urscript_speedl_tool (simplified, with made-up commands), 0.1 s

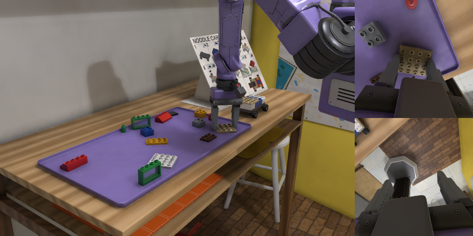R 574 121 1255, 0 100 0, 87 0 49, 94. L 155 401 1067, 0 100 0, 99 0 16, 57. Camera 424, 0 34 94, 100 0 0

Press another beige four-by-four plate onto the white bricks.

right: speedl(in_tool([0.000, 0.000, 0.000, 0.00, 0.00, 0.00]), a=5)
right: rq_move(0)
left: speedl(in_tool([0.001, -0.001, -0.065, 0.00, 0.00, 0.00]), a=5)
left: rq_move(129)
